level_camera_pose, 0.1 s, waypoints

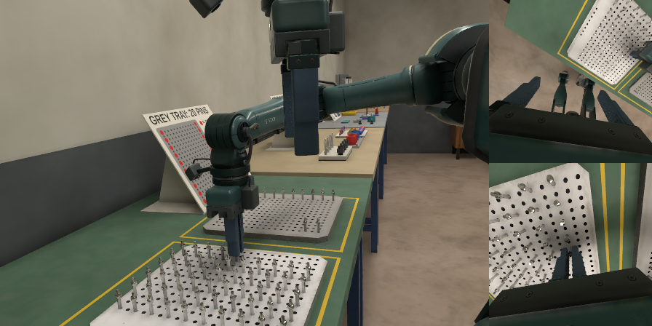R -34 280 647, 0 100 0, 36 0 93, 7. L 53 50 393, 0 100 0, 3 0 100, 110. Base. Camera 319, -1 19 98, 100 7 0
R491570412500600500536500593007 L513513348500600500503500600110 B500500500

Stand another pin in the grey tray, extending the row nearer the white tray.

R492564412500600500536500593000
